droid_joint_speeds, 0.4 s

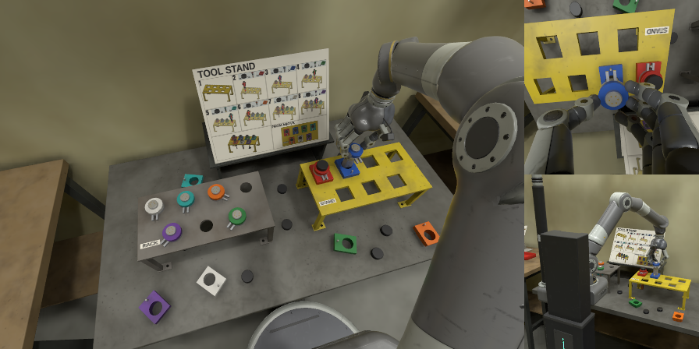R joints 27 34 2 85 -20 72 -127, 615 -258 249, 1 2 -100, 15 99 2, 42, tips 0 -31 175, 30 30 178, 0 34 178, -30 17 175. Torso joints 755. Base. Camera 222 151 839, 52 -14 -84, -27 -96 0

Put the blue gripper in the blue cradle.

[0.01, 0.02, 0.00, 0.03, 0.02, -0.07, 0.02, 0.82, 0.000, 0.000, 0.000, 0.000, 0.000, 0.000, 0.000, 0.000, 0.000, 0.000, 0.000, 0.000, 0.000, 0.000, 0.000, 0.000]
